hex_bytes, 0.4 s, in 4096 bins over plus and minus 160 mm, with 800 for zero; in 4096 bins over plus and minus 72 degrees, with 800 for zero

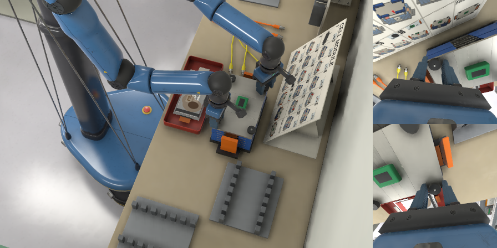R 81 1558 879, 0 100 0, -44 0 -90, 37. L 253 1558 1010, 1 100 0, -79 1 -61, 37. Base. Camera 1677, -1 87 48, 100 2 0

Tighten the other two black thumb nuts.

800800800800800800FF0800800800800800800FFF800800800
